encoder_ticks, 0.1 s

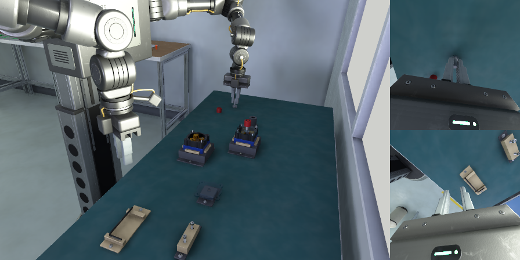R joints 113 49 -123 122 -70 4 93, 439 -339 146, 0 0 -100, 92 -38 0, 26. L joints 96 56 -124 114 -62 -8 -117, 426 393 34, 0 0 -100, 99 13 0, 9. Torso joints 786. Base. Camera 864 -739 515, -44 77 -47, 86 50 1
3334,2603,650,3442,1257,2099,3104,26,3145,2683,640,3345,1337,1959,714,9,786,0,0,2048

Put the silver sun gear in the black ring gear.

3334,2603,650,3442,1257,2099,3104,26,3150,2684,641,3349,1332,1962,717,0,786,0,0,2048
